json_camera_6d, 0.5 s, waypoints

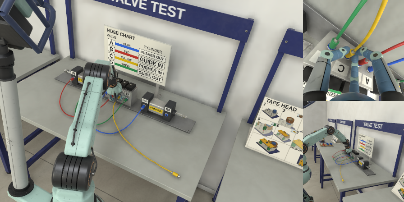R -209 -19 1595, 8 53 85, -95 -22 22, 9, tips 0 -18 147, 9 5 146, -5 8 146. Base. Camera 1032, 11 -79 -60
{"arm": {"position": [-0.209, -0.019, 1.595], "rotation": [-0.302, 0.823, -0.482, -0.950, -0.218, 0.223], "gripper": 0.009, "thumb": [0.000, -0.018, 0.147], "index": [0.009, 0.005, 0.146], "middle": [-0.005, 0.008, 0.146]}, "base": [0.000, 0.000, 0.000]}

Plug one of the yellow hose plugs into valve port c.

{"arm": {"position": [-0.212, -0.017, 1.592], "rotation": [-0.292, 0.829, -0.476, -0.953, -0.213, 0.213], "gripper": 0.000, "thumb": [0.000, 0.007, 0.134], "index": [-0.002, -0.013, 0.135], "middle": [0.000, 0.000, 0.142]}, "base": [0.000, 0.000, 0.000]}
